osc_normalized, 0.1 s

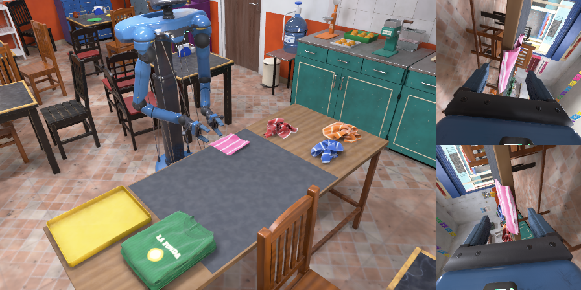R 434 -52 813, 96 17 -21, -21 0 -98, 80. L 435 68 813, 96 -17 -21, 21 -1 98, 80. Base. Camera 1924 -1153 1981, -65 52 -56, 64 77 -3

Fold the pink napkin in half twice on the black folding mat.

[-0.002, 0.009, -0.034, 0.001, -0.068, 0.001, -0.70, 0.001, -0.001, -0.032, -0.002, -0.060, -0.001, -0.69, 0.000, 0.000, 0.000]
